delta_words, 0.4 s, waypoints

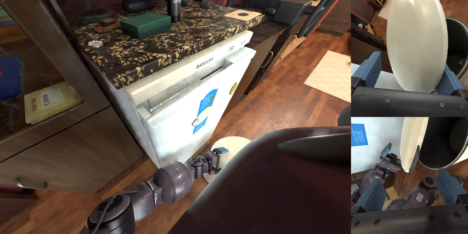R 446 528 121, -72 56 40, 60 80 -5, 94. L 247 622 189, 89 31 33, -5 79 -61, 94. Camera 1065, 0 80 60, 100 0 0

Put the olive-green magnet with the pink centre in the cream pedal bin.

R left 18 up 45 away 67 tipaway 16 ccw 2 tipright 6 L left 8 up 6 away 8 tipnear 4 ccw 5 tipright 3
